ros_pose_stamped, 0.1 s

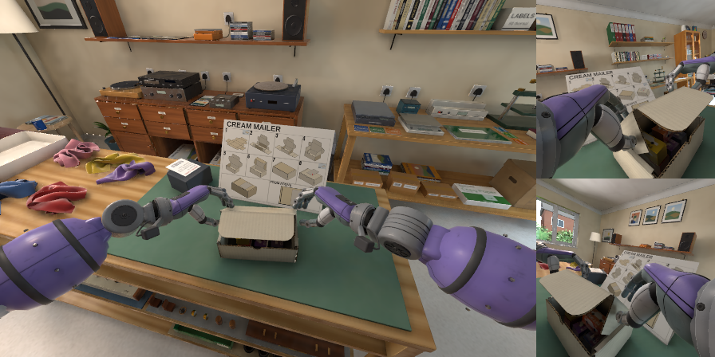R 502 -83 986, 24 59 -77, 84 28 47, 28, tips 15 27 124, 21 70 125, 4 70 125, -13 67 122. L 525 118 965, 13 -64 -76, -79 39 -47, 35, tips 15 -22 124, 21 -72 125, 4 -72 126, -13 -72 122. Base. Head 0 38. Camera 153 0 1374, 79 0 -62, 0 -100 0
right_pose: {position: {x: 0.5023, y: -0.0832, z: 0.9863}, orientation: {x: -0.501, y: -0.796, z: -0.334, w: 0.057}}
right_gripper: {position: 0.0278}
right_thumb: {thumb_x: 0.0151, thumb_y: 0.0273, thumb_z: 0.1239}
right_index: {index_x: 0.0211, index_y: 0.0697, index_z: 0.1247}
right_middle: {middle_x: 0.0037, middle_y: 0.0704, middle_z: 0.1253}
right_ring: {ring_x: -0.0129, ring_y: 0.0670, ring_z: 0.1218}
left_pose: {position: {x: 0.5250, y: 0.1177, z: 0.9650}, orientation: {x: 0.437, y: -0.829, z: 0.336, w: 0.097}}
left_gripper: {position: 0.0352}
left_thumb: {thumb_x: 0.0152, thumb_y: -0.0215, thumb_z: 0.1242}
left_index: {index_x: 0.0211, index_y: -0.0716, index_z: 0.1255}
left_middle: {middle_x: 0.0038, middle_y: -0.0718, middle_z: 0.1255}
left_ring: {ring_x: -0.0127, ring_y: -0.0721, ring_z: 0.1216}
base: {forward: 0.0000, left: 0.0000, turn_left: 0.000}
head: {pan: 0.001, tilt: 0.664}

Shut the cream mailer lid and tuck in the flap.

right_pose: {position: {x: 0.4765, y: -0.0801, z: 1.0209}, orientation: {x: -0.536, y: -0.781, z: -0.320, w: -0.022}}
right_gripper: {position: 0.0343}
right_thumb: {thumb_x: 0.0147, thumb_y: 0.0222, thumb_z: 0.1246}
right_index: {index_x: 0.0211, index_y: 0.0710, index_z: 0.1259}
right_middle: {middle_x: 0.0037, middle_y: 0.0718, middle_z: 0.1253}
right_ring: {ring_x: -0.0129, ring_y: 0.0722, ring_z: 0.1218}
left_pose: {position: {x: 0.5247, y: 0.1175, z: 0.9640}, orientation: {x: 0.438, y: -0.828, z: 0.336, w: 0.097}}
left_gripper: {position: 0.0316}
left_thumb: {thumb_x: 0.0152, thumb_y: -0.0244, thumb_z: 0.1243}
left_index: {index_x: 0.0210, index_y: -0.0702, index_z: 0.1253}
left_middle: {middle_x: 0.0048, middle_y: -0.0708, middle_z: 0.1245}
head: {pan: -0.001, tilt: 0.664}
